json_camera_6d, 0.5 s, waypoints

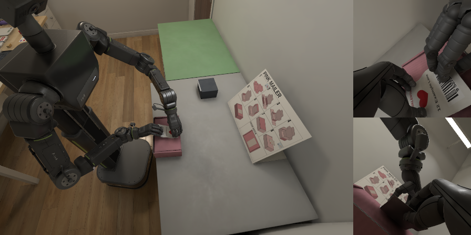R -85 71 885, 86 24 45, 50 -56 -66, 0, tips 13 34 104, 18 42 103, 3 42 104, -10 41 101, -23 42 92. L -21 78 901, 4 59 81, -30 -76 57, 39, tips 12 -13 104, 17 -64 105, 3 -64 105, -10 -65 102, -23 -67 92. Base. Camera 867, -3 -56 -83
{"right": {"position": [-0.085, 0.071, 0.885], "rotation": [-0.092, -0.794, 0.601, 0.500, -0.559, -0.661], "gripper": 0.000, "thumb": [0.013, 0.034, 0.104], "index": [0.018, 0.042, 0.103], "middle": [0.003, 0.042, 0.104], "ring": [-0.010, 0.041, 0.101], "little": [-0.023, 0.042, 0.092]}, "left": {"position": [-0.021, 0.078, 0.901], "rotation": [-0.953, 0.264, -0.150, -0.302, -0.762, 0.573], "gripper": 0.039, "thumb": [0.012, -0.013, 0.104], "index": [0.017, -0.064, 0.105], "middle": [0.003, -0.064, 0.105], "ring": [-0.010, -0.065, 0.102], "little": [-0.023, -0.067, 0.092]}, "base": [0.000, 0.000, 0.000]}

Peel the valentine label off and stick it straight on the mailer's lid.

{"right": {"position": [-0.085, 0.071, 0.885], "rotation": [-0.093, -0.794, 0.601, 0.501, -0.559, -0.661], "gripper": 0.003, "thumb": [0.012, 0.030, 0.104], "index": [0.018, 0.046, 0.104], "middle": [0.002, 0.047, 0.104], "ring": [-0.010, 0.045, 0.101], "little": [-0.023, 0.047, 0.092]}, "left": {"position": [-0.021, 0.082, 0.908], "rotation": [-0.952, 0.264, -0.154, -0.303, -0.756, 0.580], "gripper": 0.037, "thumb": [0.014, -0.016, 0.105], "index": [0.017, -0.064, 0.105], "middle": [0.003, -0.066, 0.105], "ring": [-0.010, -0.065, 0.102], "little": [-0.023, -0.066, 0.091]}, "base": [0.000, 0.000, 0.000]}
